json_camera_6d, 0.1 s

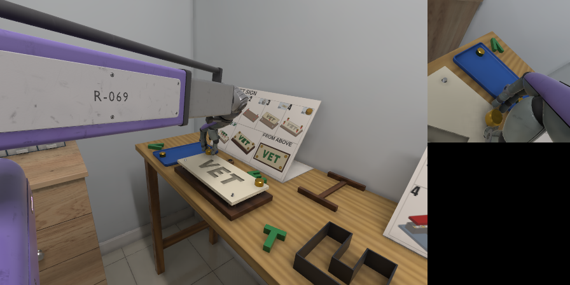R -18 27 825, 0 94 35, -62 -28 73, 31, tips 15 24 122, 23 71 123, 6 71 123, -8 31 78, -18 32 70. Base. Camera 391, 2 -93 -36
{"arm": {"position": [-0.018, 0.027, 0.825], "rotation": [-0.784, 0.216, -0.582, -0.621, -0.280, 0.733], "gripper": 0.031, "thumb": [0.015, 0.024, 0.122], "index": [0.023, 0.071, 0.123], "middle": [0.006, 0.071, 0.123], "ring": [-0.008, 0.031, 0.078], "little": [-0.018, 0.032, 0.070]}, "base": [0.000, 0.000, 0.000]}

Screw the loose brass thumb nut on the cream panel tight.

{"arm": {"position": [-0.018, 0.026, 0.827], "rotation": [-0.361, 0.322, -0.876, -0.933, -0.145, 0.331], "gripper": 0.031, "thumb": [0.015, 0.024, 0.122], "index": [0.023, 0.071, 0.123], "middle": [0.006, 0.070, 0.123], "ring": [-0.008, 0.031, 0.078], "little": [-0.018, 0.032, 0.070]}, "base": [0.000, 0.000, 0.000]}
